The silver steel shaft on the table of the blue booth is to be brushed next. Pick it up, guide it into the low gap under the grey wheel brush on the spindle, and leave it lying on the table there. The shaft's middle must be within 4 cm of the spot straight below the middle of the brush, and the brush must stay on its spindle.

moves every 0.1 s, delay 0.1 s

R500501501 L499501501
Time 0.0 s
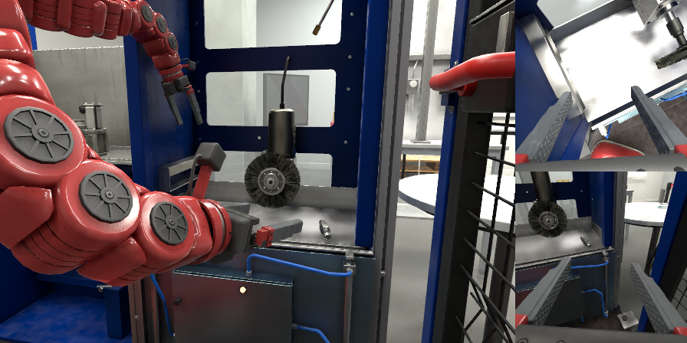C511 R506539369550519584584512447080e445485313 L446511517525592529583495444080e412447451

R502499506499500500500 L499506494499502502500
R506496516498500500500e510489495 L500513484497505504500e502509495
R509492527497499500500 L501521473495509506500e502514492
R513487540496498501500 L500528462493513508500e503514486
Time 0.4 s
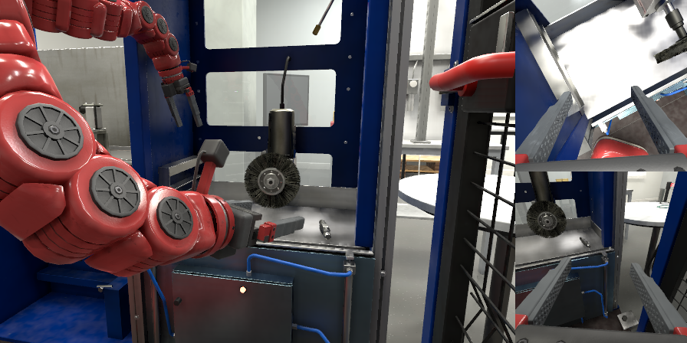C511 R508539372551520584584511447080e446484312 L446514514523594526581497441080e412448450

R514485550494498502500 L498535453492516510500
R515483555493498502500 L494539447492517510500
R516483555493497501500 L490540446493516508500
R517483556493497501500 L484539447493515506500
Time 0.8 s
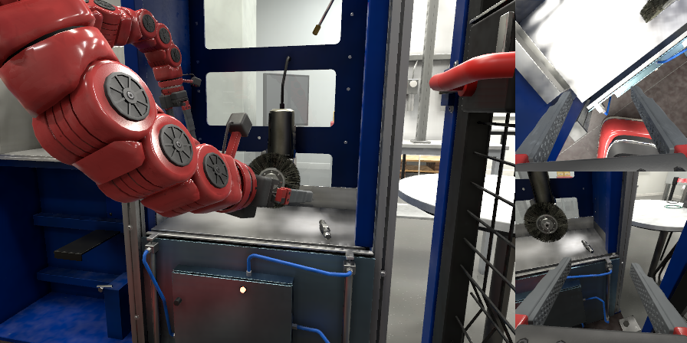C511 R513533390549526583585509448080e454477316 L445525497516598514569499427080e413454445

R516482557493497501500 L478537450494515504500
R516482557493498501500 L468535455495514502500
R517482556493498502500 L459530462497513500500e480519467
R518482556493499502500 L450525470497513498500
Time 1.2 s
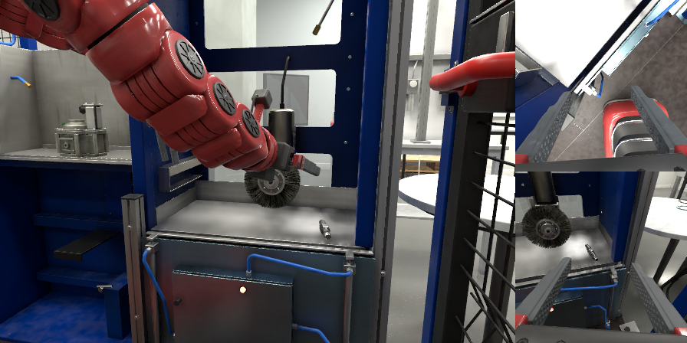C511 R520526410545532583587506450080e461470328 L437538480514599505555497416080e410459433

R518482556493499501500 L444517481498512496500
R517484556493499501500 L440510491499511495500
R518483556494499501500 L438504501500510493500e474507502
R518483557494499501500 L439499509501510490500e478501515
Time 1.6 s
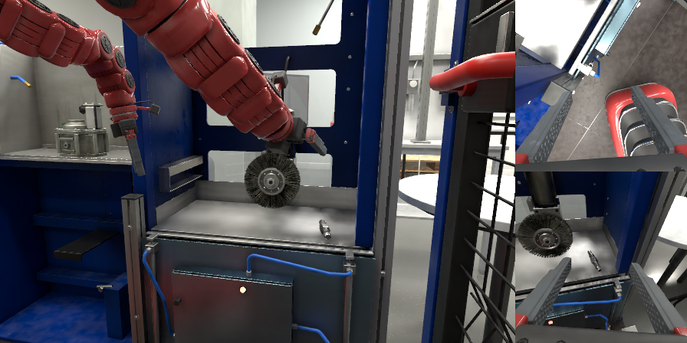C511 R526520429542540581588504452080e468463345 L417543473520598501541493409080e400466424

R518482557494499501500 L439495513500509488500e479496527
R518482557493499501500 L441492517501508486500e475497540
R517483555494499501500 L444489520501507485500e470497549
R515483550495499500500 L451490520501506485500e467497550
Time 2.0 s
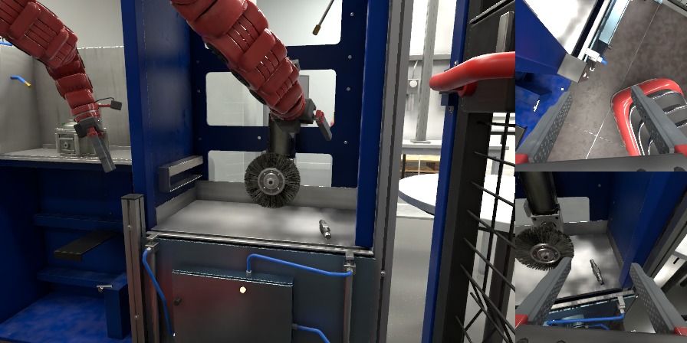C511 R532514449539547579589502455080e476455363 L396541477535594500530489405080e392466432

R513485540496499500500 L462491516501504487500e469497544
R508490524 L477494511
L488497507500501496500
R502499502
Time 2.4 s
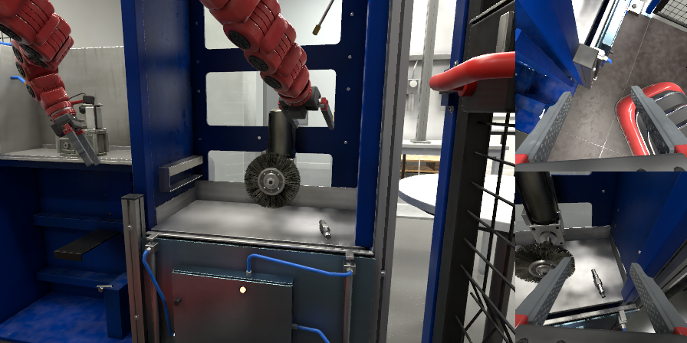C511 R536510461538550578590501456080e481448378 L384538481547588499523486404080e382465446

L499501501
hold
R500501501
hold
R500502501 L499502500
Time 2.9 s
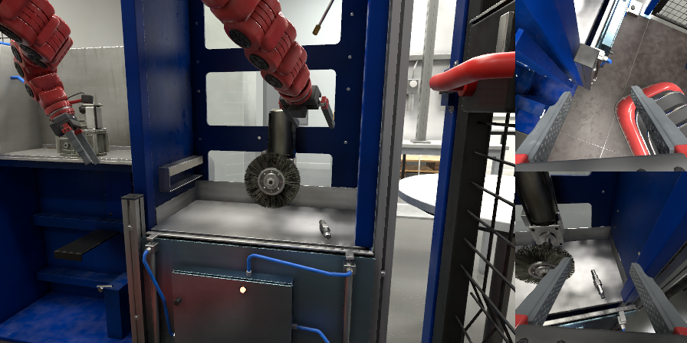C511 R536509461538550578590500456080e482447379 L383538482548588498523486404080e381465447

hold
R499503501 L499502501
R499502501
hold
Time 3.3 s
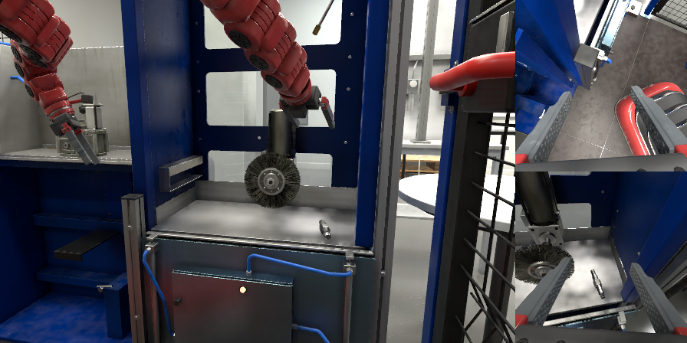C511 R536509462538550578590500456080e481448379 L383538482548588498523486404080e381465447

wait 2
R499504500 L500505500
R499509500e499508499 L500510500e501507499
R499515501e499514499 L499515500e501513499
R499520501e500519500 L499520500e501519500
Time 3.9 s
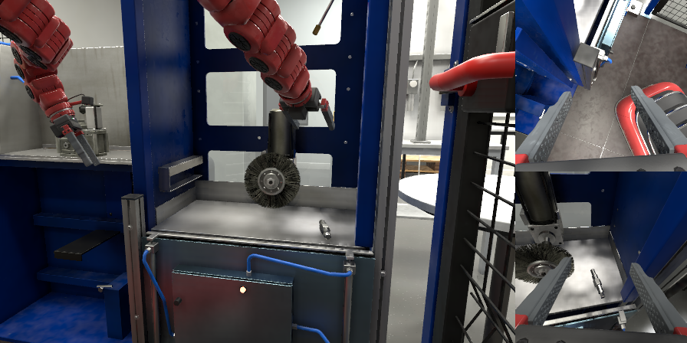C511 R536511461538550578590500456080e481449379 L383539482548588498523486404080e381465447

R500524501e500523500 L500524501e501522500
R500529500e499527501 L500529501e500526500
R499534501e498532502 L500534501e499528500
R499532501e498530501 L499532501e500527500
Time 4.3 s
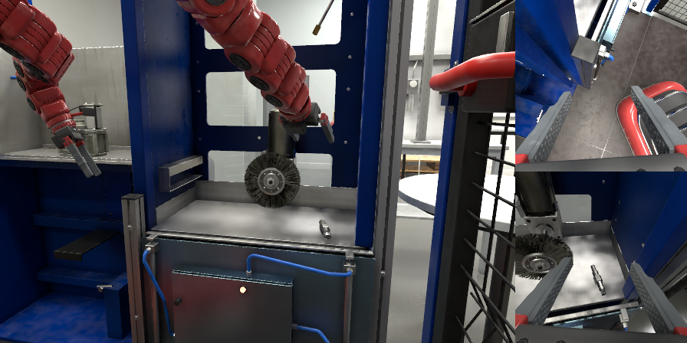C511 R536520461538550578590500456080e481457379 L383548482548588498523486404080e381473447

R499530501e499529501 L499530500e500527499
R500528500e500526500 L499528500e501526499
R499528500e500526500 L500528500e501526499
R499528500e500526500 L500528501e501526500
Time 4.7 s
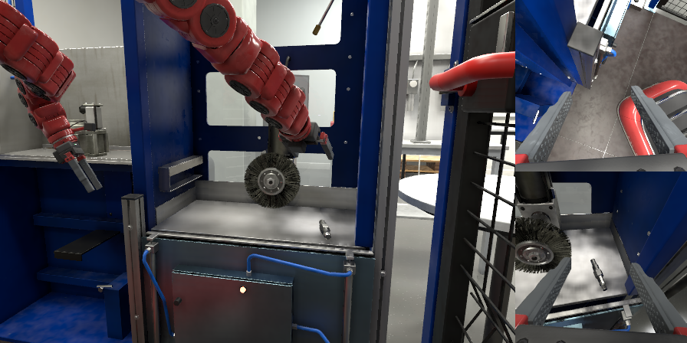C511 R536530462538550578590500456080e481467380 L383558481548588498523486404080e381483448

R499528500e499527500 L499528501e500526500
R500527500e500525500 L499527501e500525500
R499527501e499526500 L499528500e500525499
R499526501e500525500 L500527500e501525499
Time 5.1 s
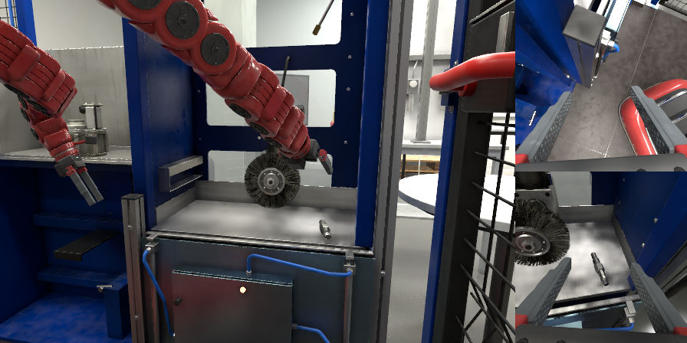C511 R536539461538550578590500456080e481476380 L383567482548588498523486404080e381492448

R499527501e500526500 L500528500e501525499
R500528500e500526500 L500528501e501526500
R500529500e500527500 L499529501e500526500
R500527500e500525500 L499527501e500525500
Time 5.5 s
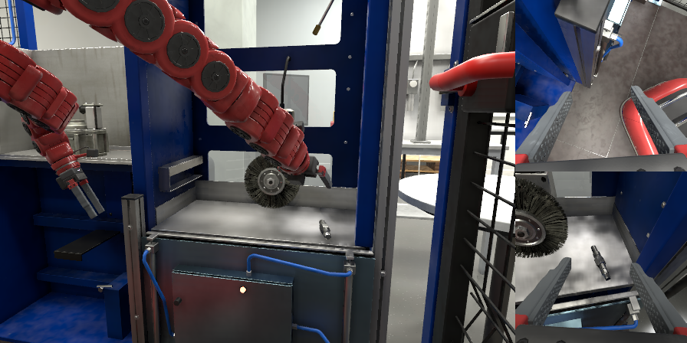C511 R536549462538550578590500456080e481486380 L383577482548588498523486404080e381502448

R499526501e500525500 L499527500e500524499
R499526501e500524500 L500526500e501524499
R499527501e500525500 L500527500e501525499
R500527500e500525500 L500527501e501525499
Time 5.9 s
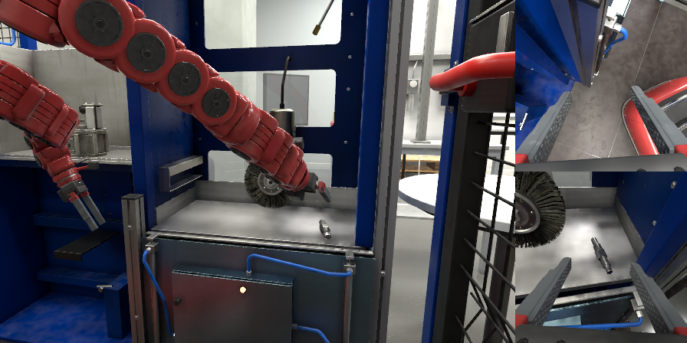C511 R536558462538550578590500456080e481495380 L383586482548588498523486404080e381511448

R500527500e500525500 L499527501e500525500
R500527500e500525500 L499527500e500525500
R499526501e500525500 L499527500e501525499
R499526501e500525499 L500527500e501525499
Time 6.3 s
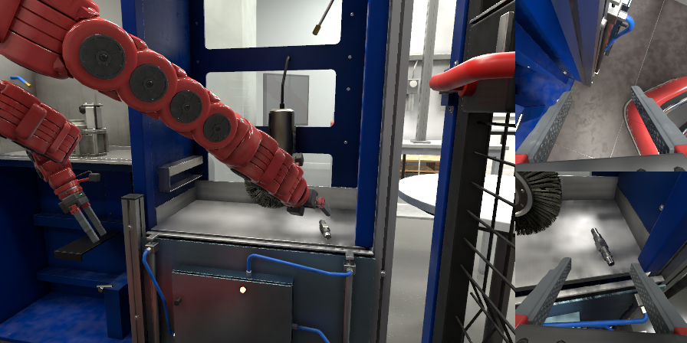C511 R536567461538550578590500456080e481504380 L383595482548588498523486404080e381520448

R499524500e501523499 L500525501e501525499
R500521500e502519498 L500521501e502522499
R500516500e502514498 L500516500e501516499
R499510501e501509500 L500511500e501510500
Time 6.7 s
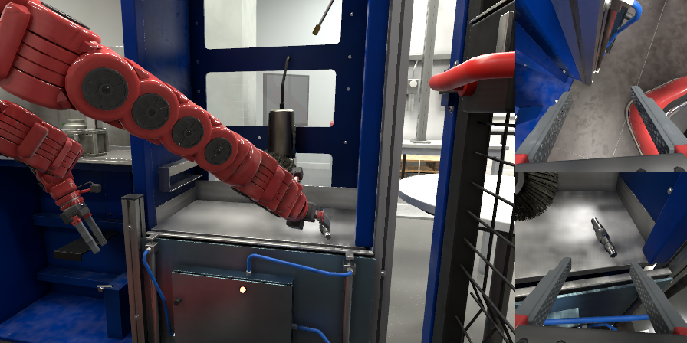C511 R536575461538550578590500456080e481512379 L383602482548588499523486404080e381529447

Re501504500
hold
hold
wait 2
Re496506499
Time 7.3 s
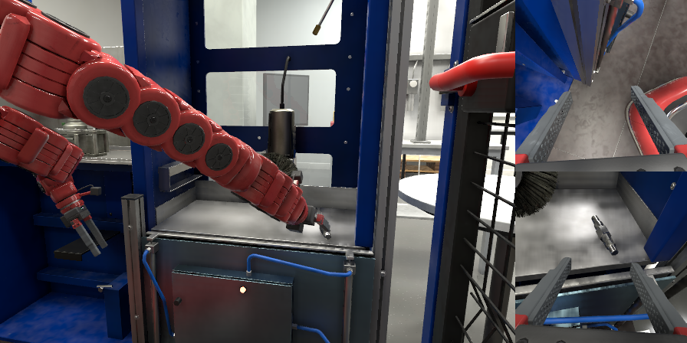C511 R536576462538550578590500456080e481514379 L383604482548588498523486404080e381531448

hold
Re491512499
hold
Re488515500
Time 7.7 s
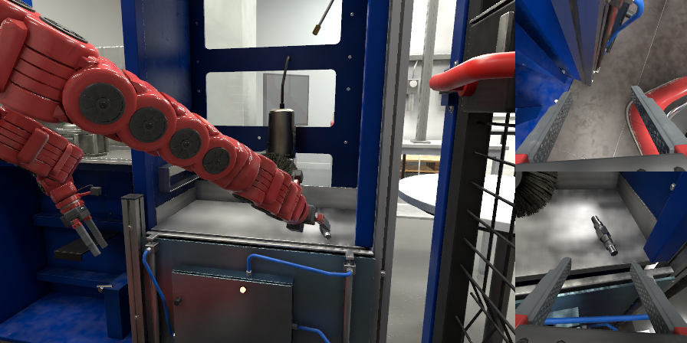C511 R536576462538550578590500456080e480516379 L383604482548588498523486404080e381531448

Re487516501
R500502500e485519503
Re484520504
Re484521505
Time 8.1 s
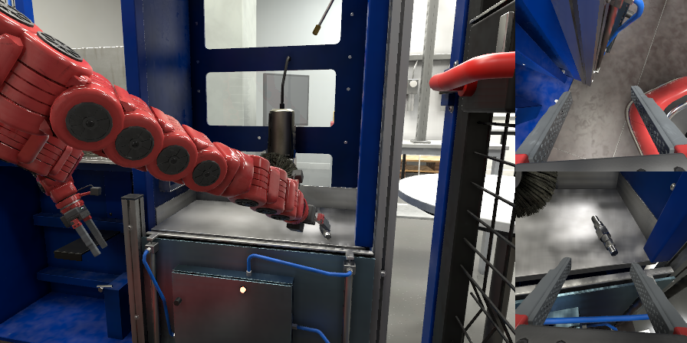C511 R536576461538551577590500456080e476520379 L383604482548588498523486404080e381531448

R499503500e486519505
Re489515504
R499500502
hold
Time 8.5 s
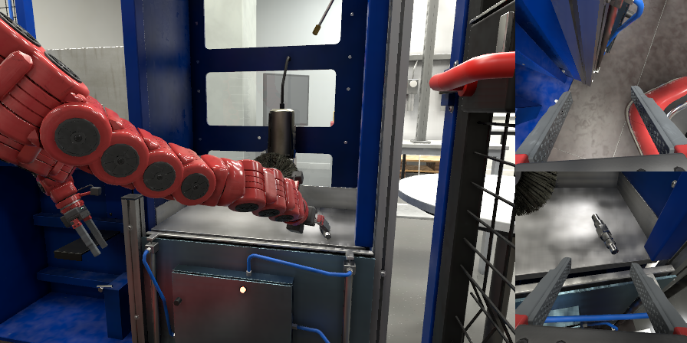C511 R536576461537551578590501456080e472527381 L383604482548588498523486404080e381531448

hold
R500501500
hold
hold
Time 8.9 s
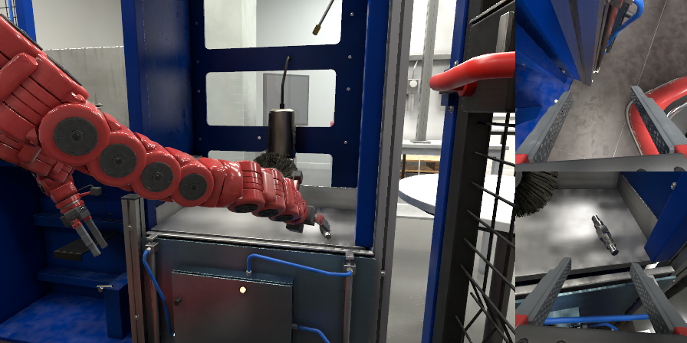C511 R536576462538550578590501456080e471528381 L383604482548588498523486404080e381531447

hold
R500501501 L500503500
Re498504500 L500505500e501503499
L500507500e501505499
L500509500e501507499
Re497510499 L500511500e501508500
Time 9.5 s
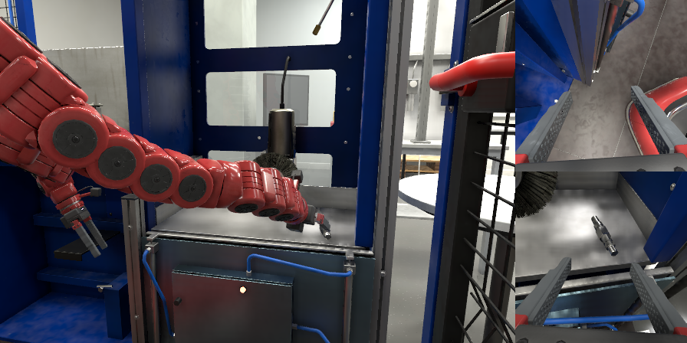C511 R536576462538550578590500456080e471529381 L383605482548588498523486404080e381532447

Re496512499 L499513500e500511500
Re496513499 L499515501e500513500
R500501500e497514499 L500517501e500515499
Re497515499 L500519501e500516499
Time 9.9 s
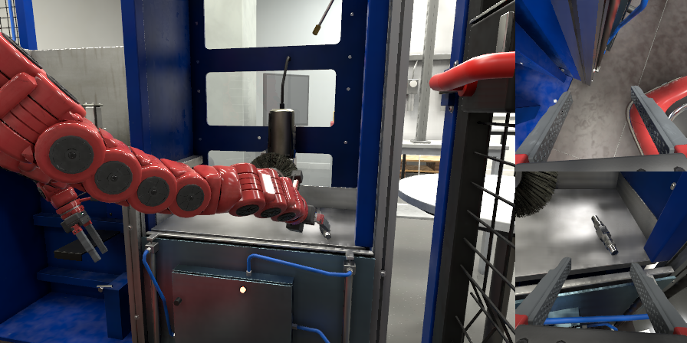C511 R536576462538550578590500456080e470532381 L383609482548588498523486404080e381536448

Re498516499 L500520500e500518499
Re498517500 L499521500e500519499
Re499518499 L500523500e500520499
Re500518499 L500525501e500522499
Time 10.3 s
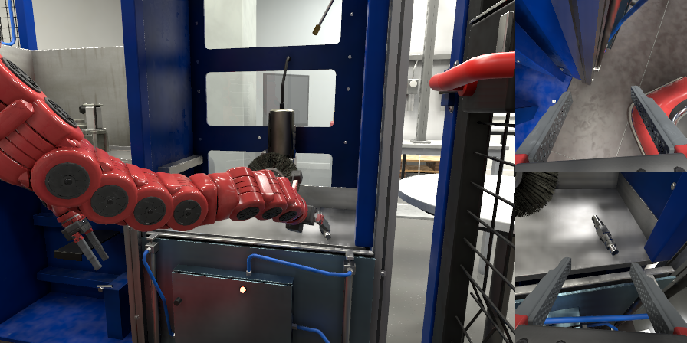C511 R536576461538550578590500456080e469538381 L383615482548588498523486404080e381542448

R500500501e501518499 L500526501e500523499
Re501519500 L499527500e500525499
R500501501e502519500 L499527500e501525499
Re502518501 L500528500e501526499
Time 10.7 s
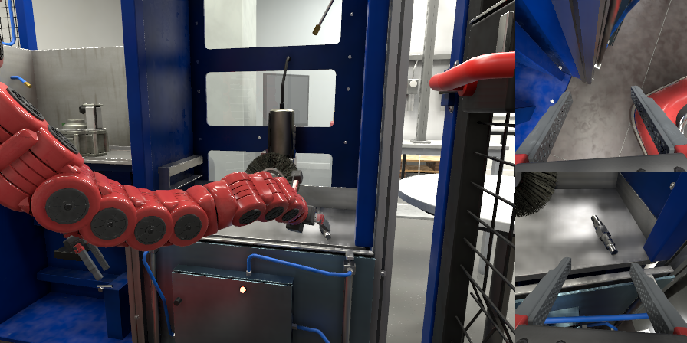C511 R536576461538550577590500456080e469545381 L383624482548588498523486404080e381551448

Re502518501 L500529500e501527499
Re503517501 L500530500e500527499
Re503516501 L499530501e500527500
Re504516502 L500530501e500527500
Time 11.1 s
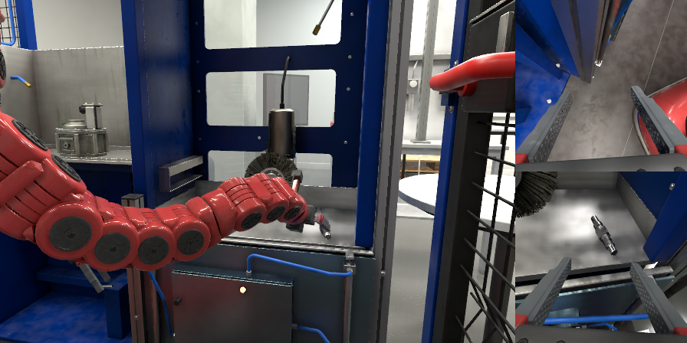C511 R536576461538550578590500456080e470553382 L383635482548588498523486404080e381563448

Re504516502 L500530500e500527499
Re505515502 L500530500e500527499
Re505514502 L500530500e500527499
Re505514502 L499529500e500526499
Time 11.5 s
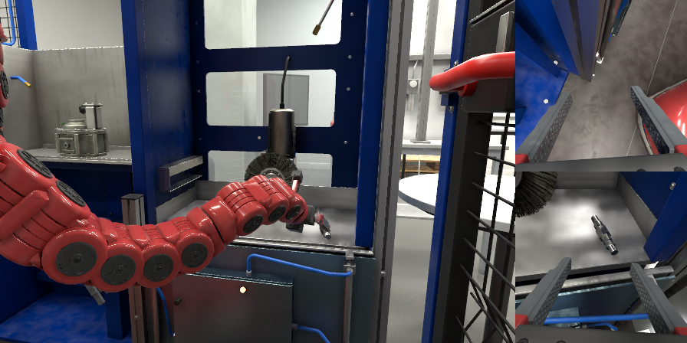C511 R536576461538550578590500456080e471557382 L383643482548588498523486404080e381570448

Re505514503 L500528500e501526499
Re505513503 L500527500e501526499
Re505513503 L500526500e501525499
Re505512502 L499525500e501524500
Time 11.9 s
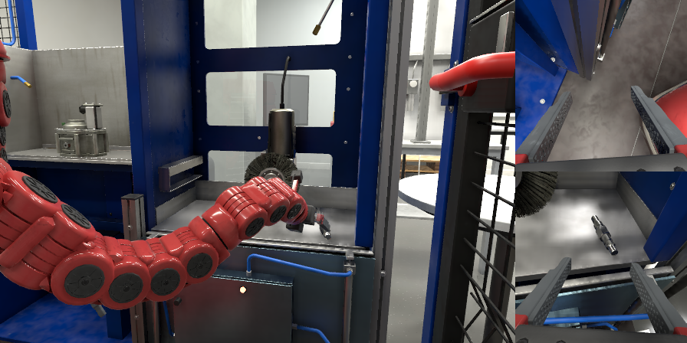C511 R536576461538550578590500456080e472562383 L383653482548588498523486404080e381580447

Re505511502 L499524500e500522500
R500503501e505509502 L500523501e500520500
Re504508501 L500521501e500519499
Re504507501 L500520501e500517499
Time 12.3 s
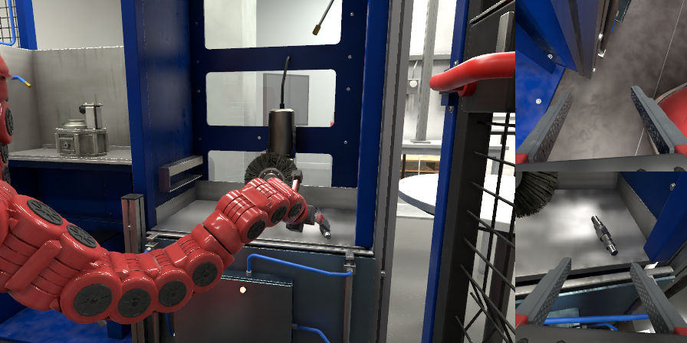C511 R536576462538550578590500456080e475566384 L383662482548588498523486404080e381590448

Re504507501 L500518500e500516499
Re503506501 L500516500e501513499
L500514500e501511499
R500502500e502504501 L500512500e500509499
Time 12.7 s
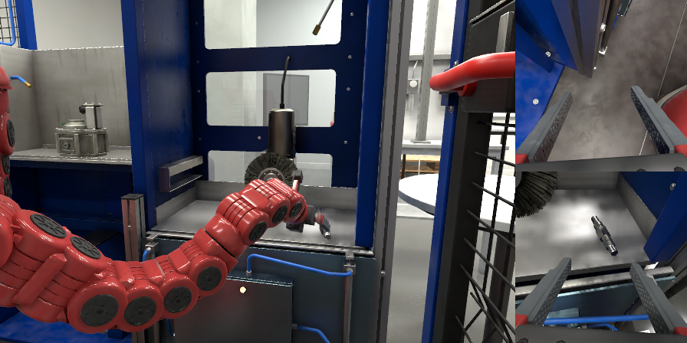C511 R536576462538550578590500456080e476568384 L383667482548588498523486404080e381594448

Re501504500 L499510500e500508499
L499508500
L500506500
hold
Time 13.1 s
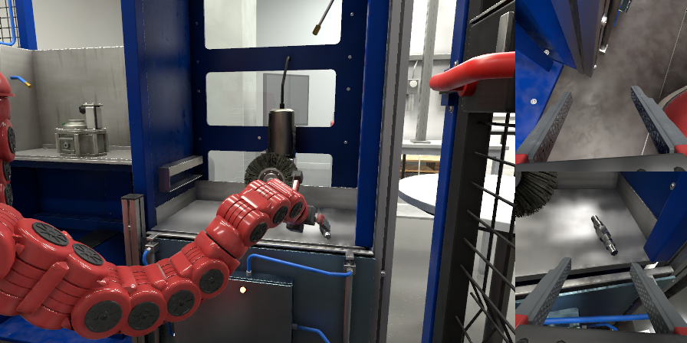C511 R536576462538550578590500456080e476569385 L383670482548588498523486404080e381597447

hold
hold
R505504512
R512506525500500499500
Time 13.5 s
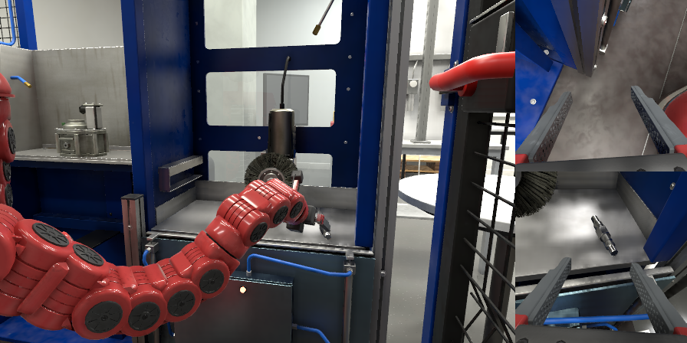C511 R536576462538550578590500456080e476569385 L383670482548588498523486404080e381597447

R518510538501500499500
R521514542
R520521542501501499500
R518525537
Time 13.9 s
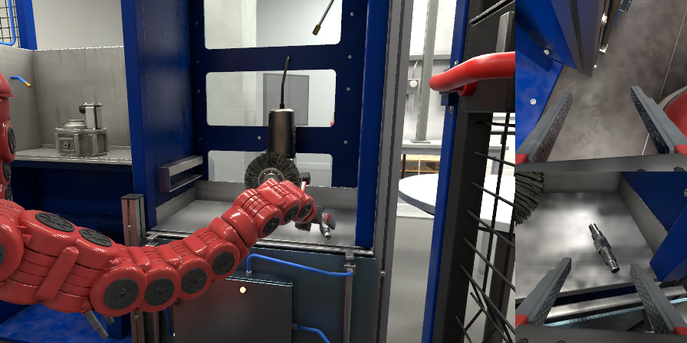C511 R543579475538549578590501456080e480564391 L383670482548588498523486404080e381597447

R513526528
R509523519
R506519512500501499500
R503514508
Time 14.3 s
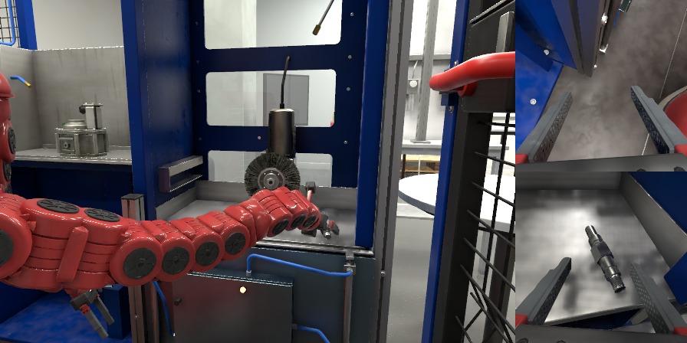C511 R548588484538549578590500456080e484558398 L383670482548588498523486404080e381597447

R501510505
hold
hold
hold
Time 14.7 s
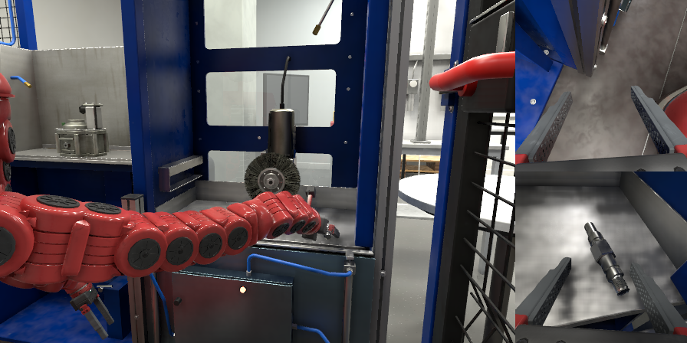C511 R549590486539549578590500455080e485556399 L383670482548588498523486404080e381597447

R500501500500500500460
R500501500500500500460
R500501500500500500460
R500502500500500500460
R499502501500500500460
